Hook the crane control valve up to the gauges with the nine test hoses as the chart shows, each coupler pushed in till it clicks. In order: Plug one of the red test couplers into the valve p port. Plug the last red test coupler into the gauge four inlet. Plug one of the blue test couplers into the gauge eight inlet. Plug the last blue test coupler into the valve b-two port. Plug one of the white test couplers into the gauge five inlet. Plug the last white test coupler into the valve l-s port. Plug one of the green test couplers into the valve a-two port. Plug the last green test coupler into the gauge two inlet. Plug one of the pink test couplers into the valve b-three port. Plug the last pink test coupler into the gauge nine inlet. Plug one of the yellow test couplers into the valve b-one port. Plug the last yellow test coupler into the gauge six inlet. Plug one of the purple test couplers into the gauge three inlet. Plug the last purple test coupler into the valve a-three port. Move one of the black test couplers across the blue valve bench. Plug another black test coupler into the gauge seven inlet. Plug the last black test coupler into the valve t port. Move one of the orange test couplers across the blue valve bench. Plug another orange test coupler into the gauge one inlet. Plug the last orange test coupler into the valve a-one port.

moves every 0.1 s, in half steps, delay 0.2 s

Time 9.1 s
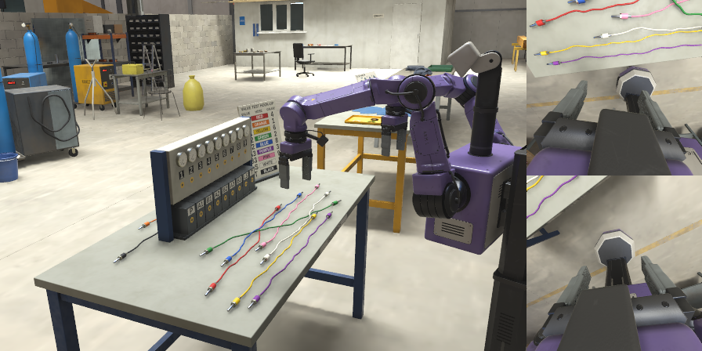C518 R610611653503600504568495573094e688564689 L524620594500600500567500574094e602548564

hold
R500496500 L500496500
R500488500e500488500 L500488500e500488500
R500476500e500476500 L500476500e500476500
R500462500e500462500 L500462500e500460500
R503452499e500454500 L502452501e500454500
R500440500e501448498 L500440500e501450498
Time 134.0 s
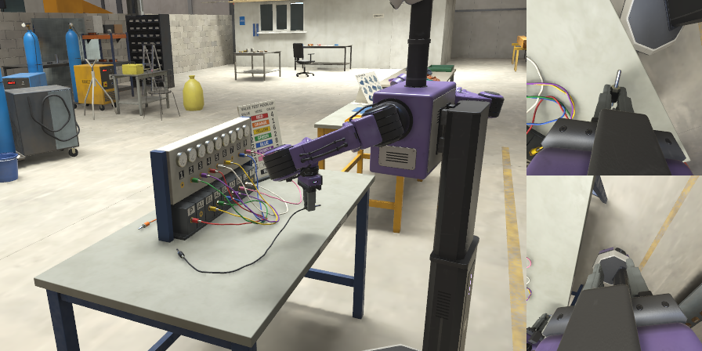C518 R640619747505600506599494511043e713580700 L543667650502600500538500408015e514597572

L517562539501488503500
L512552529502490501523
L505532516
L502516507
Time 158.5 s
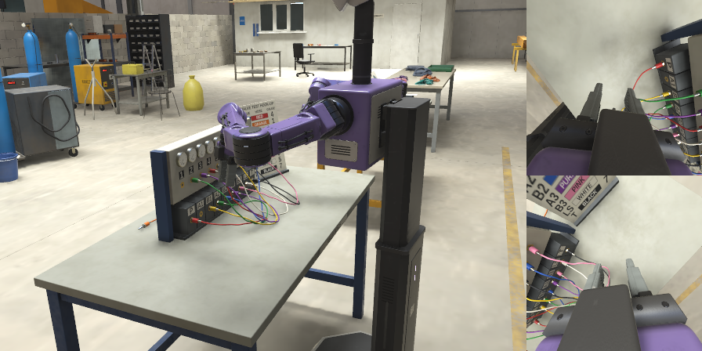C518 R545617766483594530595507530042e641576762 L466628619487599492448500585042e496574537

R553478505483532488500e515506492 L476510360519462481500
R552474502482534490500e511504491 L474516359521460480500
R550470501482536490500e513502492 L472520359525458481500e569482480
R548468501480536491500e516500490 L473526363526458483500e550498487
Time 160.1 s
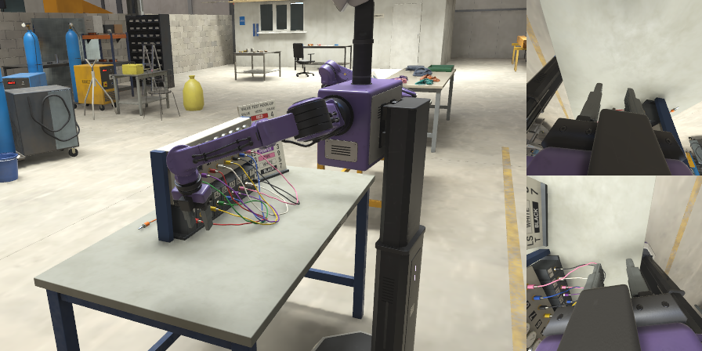C518 R570606767506600503597495477042e648582757 L454637552512595529407500536042e528556522

B478500511
B467499517
B457499523
L506498494 B447499526
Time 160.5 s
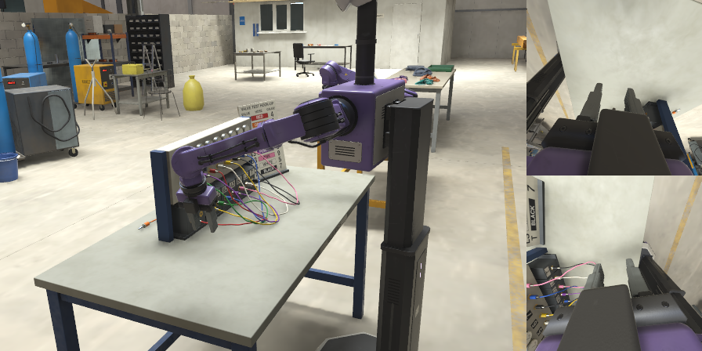C518 R571606766506600503597494478042e650582755 L458637549512595529406501535042e533556519

R503498497 B440499528
B435498532
L504498499 B431498535
R500500500 B429498535
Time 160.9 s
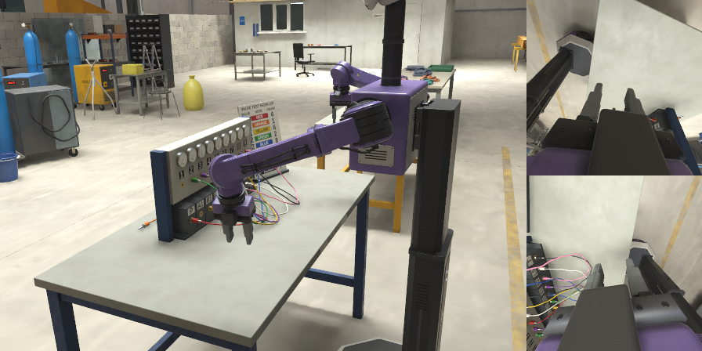C518 R582606751506600503599495486042e659582749 L487637526509595530404501527042e559556506

B429498534
B432498534
B435498532
B441498529
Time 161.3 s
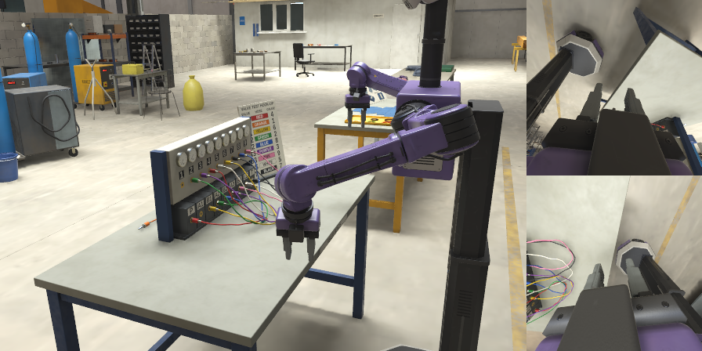C518 R596606735505600504600495496042e673582742 L524637501506595531401500517042e598556489

B449498525
B458499519
R497502503 B468499513
L492500504 B479499509
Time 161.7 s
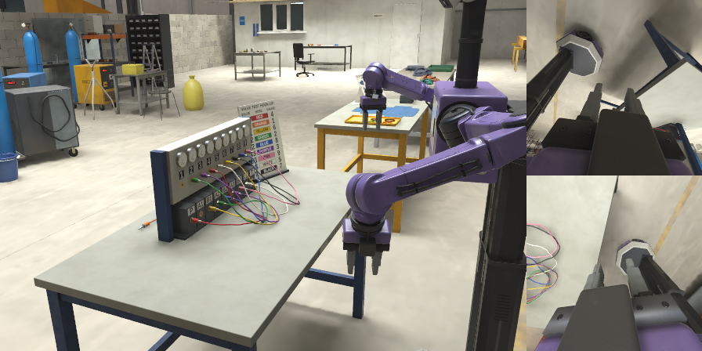C518 R608606724505600505600495505042e684582736 L556637485503595532400500509042e632556478

hold
B502500500
B512500500
B521500501
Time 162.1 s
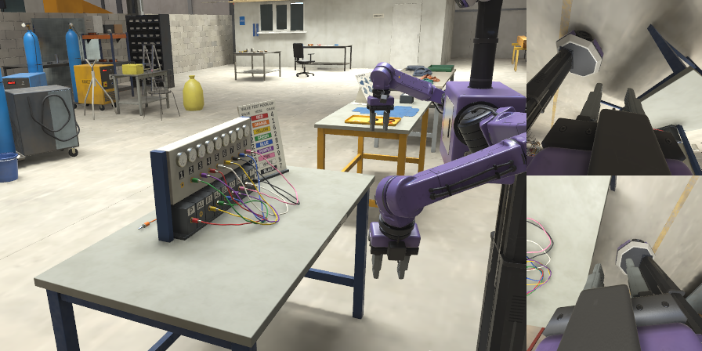C518 R613606721504600505600495507042e690582734 L566637481502595532400500507042e645556475

B530500501
B538500502
B545500502
B552500502
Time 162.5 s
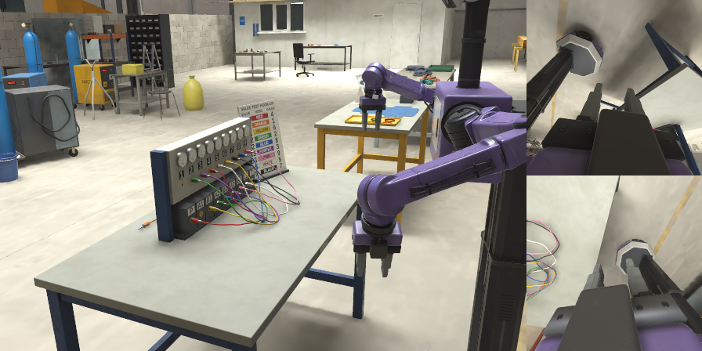C518 R604606723504600505600495506042e683582736 L556637483502595532400500507042e637556477

B559500501
B565500501
B569500500
B571500500
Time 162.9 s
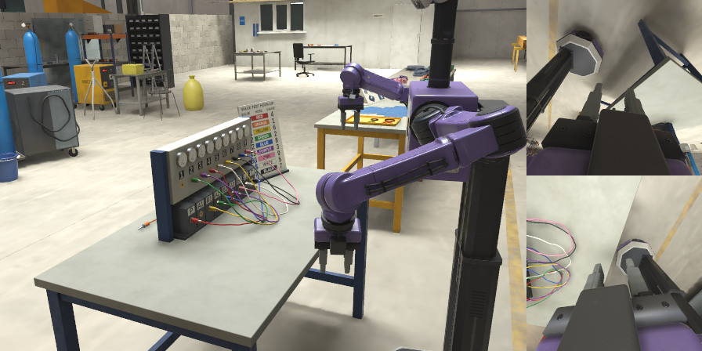C518 R582606729504600505600495507042e662582741 L535637488502595532400500507042e617556482

B573500500
B574500501
B574500501
B573500501
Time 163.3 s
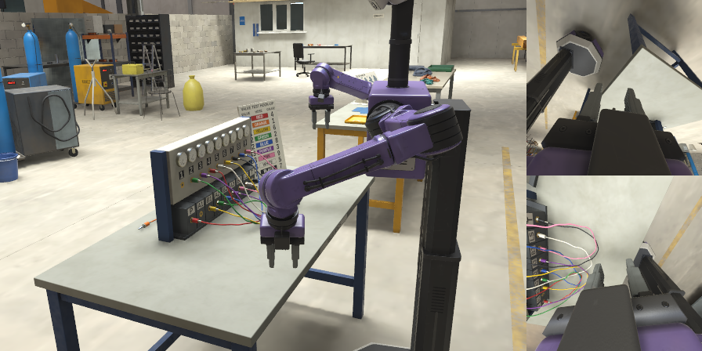C518 R557606735505600504600495507042e634582748 L510637495502595531400500507042e589556489

B570500500
B566500500
B561500500
B556500500
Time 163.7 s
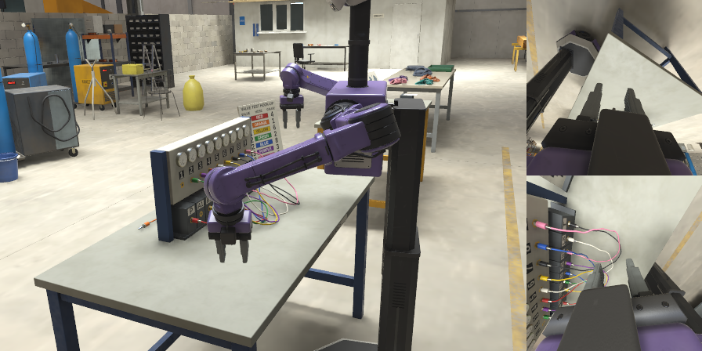C518 R527606743505600504600495507042e605582756 L481637502503595531400501506042e560556496

B549500500
B541500500
B533500501
B525500501
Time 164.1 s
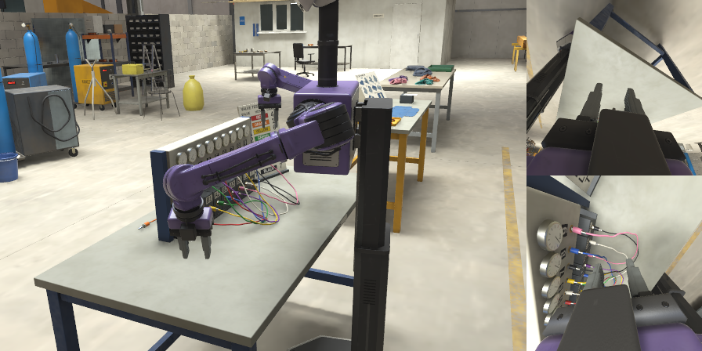C518 R502606749505600504600495507042e582582762 L456637508503595531400501507042e538556502

B516500500
hold
B501500491
B499500478
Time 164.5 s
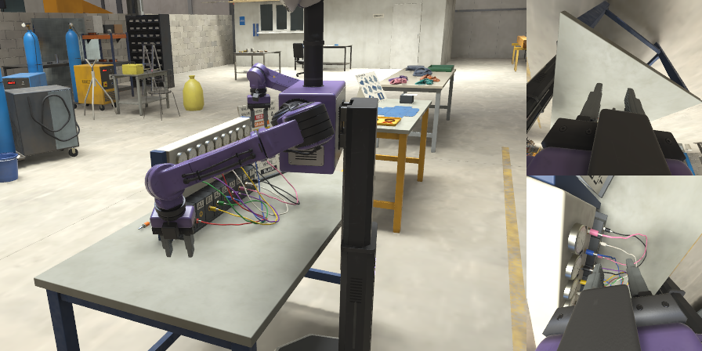C518 R493606751505600504600495507042e571582764 L447637511503595531400501506042e527556505

L501500503 B500500460
R501502503 L496500505 B500500447
R501502504 B500500436
L497500503 B500500429
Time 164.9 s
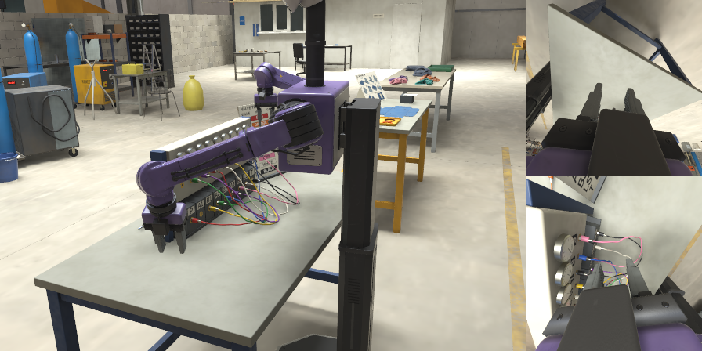C518 R503606755505600504600495500042e578582763 L439637518504595531401500514042e520556506

B500500425
B500500425
L500500500 B500500429
B500500436
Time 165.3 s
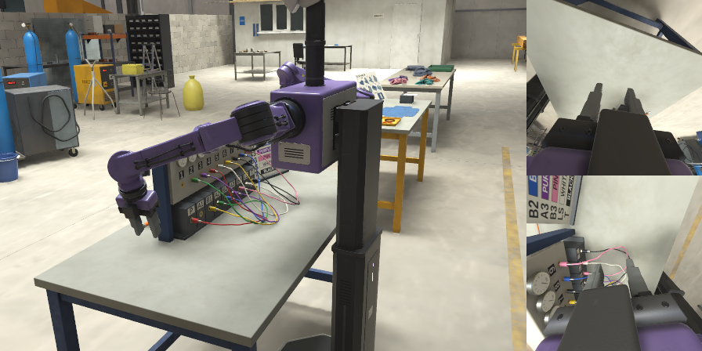C518 R529606763506600503598495480042e604582756 L418637545511595530406500533042e496557515

B500500447
L501500498 B500500461
B500500477
R498498499 L502500494
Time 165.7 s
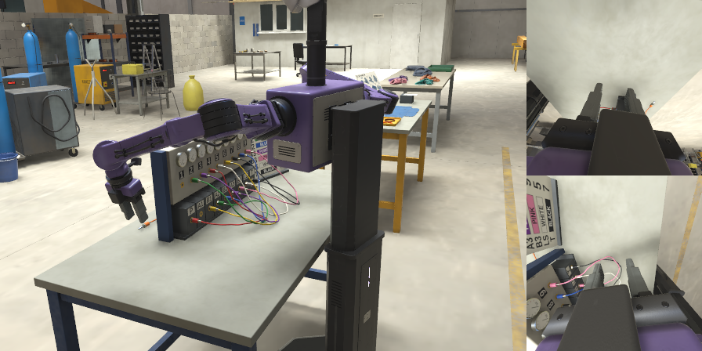C518 R550606765506600502593495464042e626583744 L406637567516595527412501548042e475557528

R496500499
hold
R498500499
hold
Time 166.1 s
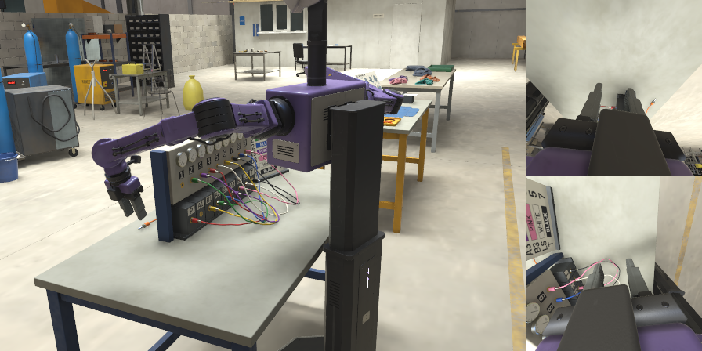C518 R555606765506600502592495461042e630582741 L403637573517595527414500552042e471556531

hold
L485508514504500499500
L465518531509500499500
L438534556516498497500
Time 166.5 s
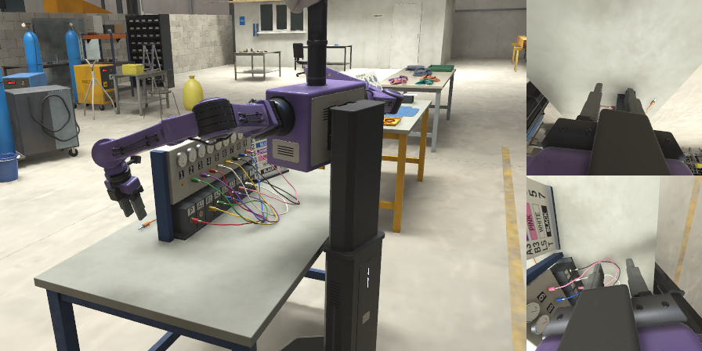C518 R555606765506600502592495461042e630582741 L404637573517595527414500551042e472556531

L415544574521498499500
L402552590526498498500
L397556597528498498500
L397556599528498498500
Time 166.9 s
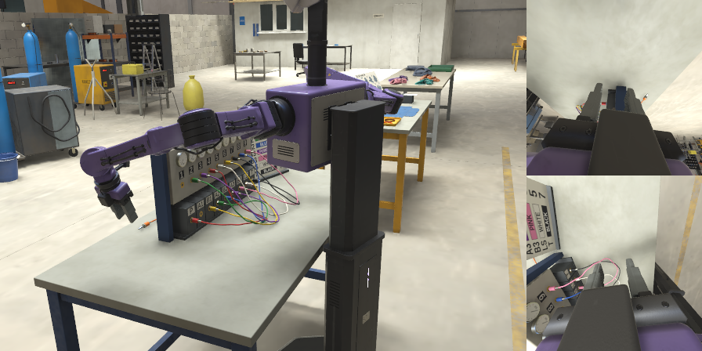C518 R555606765506600502592495461042e630582741 L392643583518591537414497551042e462563535

L398556602528498498500
L406556610525498500500
L421554622523498501500e432576625
L453550634518496502500e456564604
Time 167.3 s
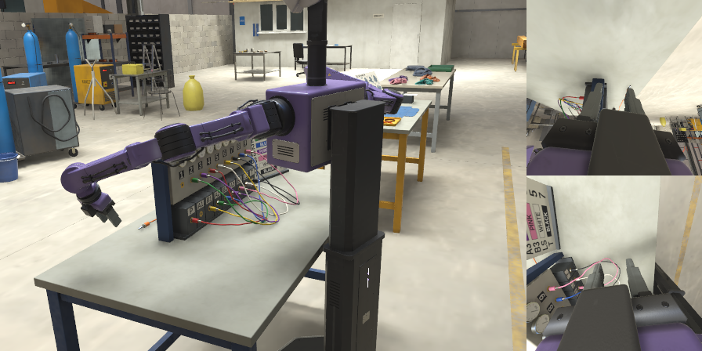C518 R555606765506600502592495461042e630582741 L376652599520584551413491549042e443575551

L488546641515494500500
L521536643508492501500
L545528641504492501500
L558522639501492503500
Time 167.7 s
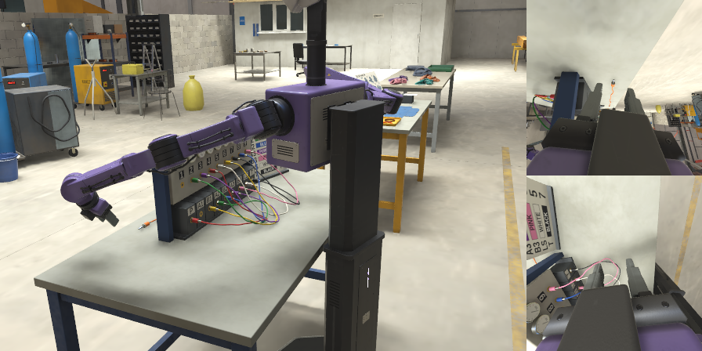C518 R555606765506600502592495461042e630582741 L366662626520576562412486546042e433587571

L561520635501492503500
L560520633502492501500
L557520623500492500500
L546516599500494500500
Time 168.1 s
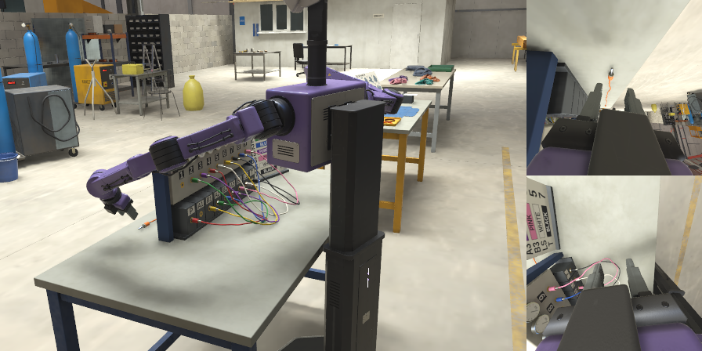C518 R555606765506600502592495461042e630582741 L376667651516576563411484542042e433589573

L532510569
L516504537
L508500515
hold
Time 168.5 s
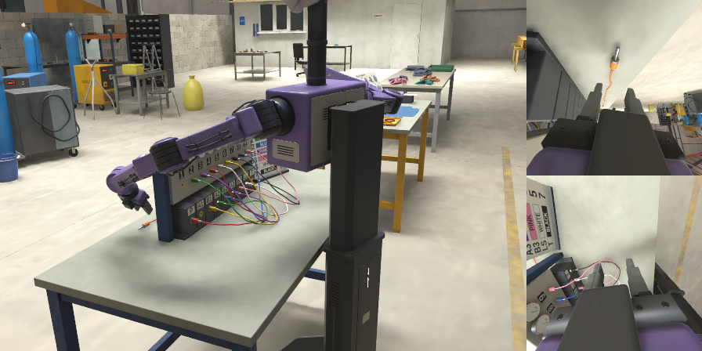C518 R555606765506600502592495461042e630582741 L384669668514576563409485539042e432591578

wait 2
L500500500
hold
L500504500500498500485
L499520502500500500500
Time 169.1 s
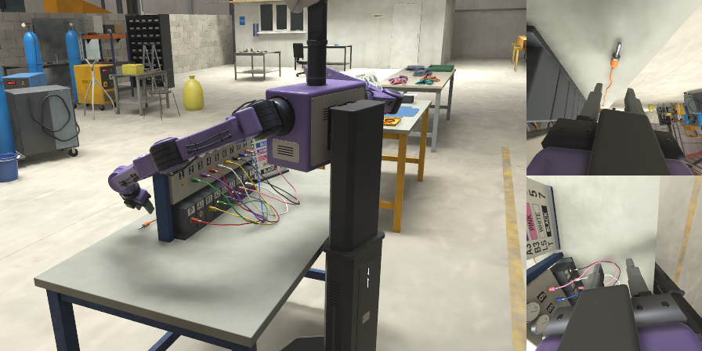C518 R555606765506600502592495461042e630582741 L384669669514576564409484539042e432591579

L501538504500502500500
L500554506500504500500
L500560506
L499554504500502500500
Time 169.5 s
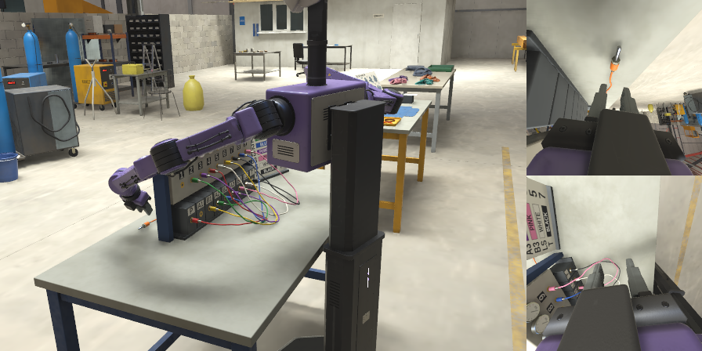C518 R555606765506600502592495461042e630582741 L384672669514576564409484539027e432593580

L499544502
L500524500
L500512500
hold
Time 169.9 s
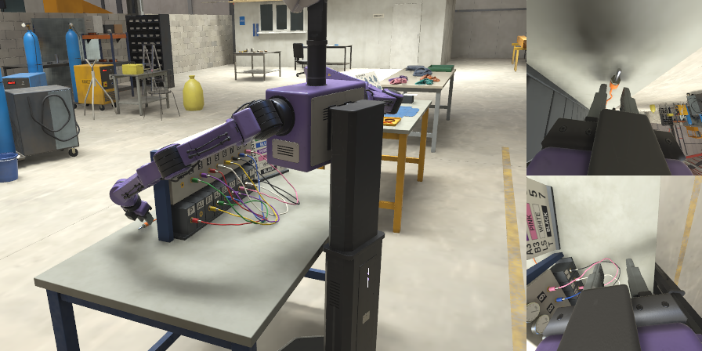C518 R555606765506600502592495461042e630582741 L384682670516576563410485540027e433598586

hold
hold
L500500500500500500473
hold
hold
